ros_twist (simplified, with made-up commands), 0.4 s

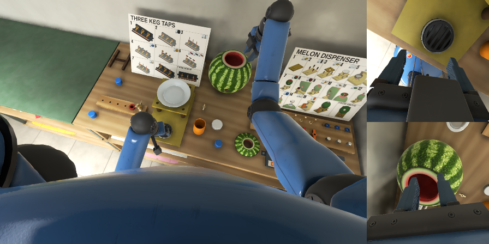R 693 -235 242, 23 6 -97, -91 -35 -23, 36. L 330 143 93, 18 -5 -98, 24 -97 10, 80. Base. Camera 90 6 799, 40 4 -91, 9 -100 0

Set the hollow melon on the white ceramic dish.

right_twist: {linear: {x: 0.039, y: 0.111, z: -0.005}, angular: {x: -0.31, y: 0.33, z: 1.51}}
right_gripper: {position: 0.036}
left_twist: {linear: {x: 0.000, y: 0.000, z: 0.000}, angular: {x: 0.00, y: 0.00, z: 0.00}}
left_gripper: {position: 0.080}
cmd_vel: {linear: {x: 0.000, y: 0.000}, angular: {z: 0.000}}
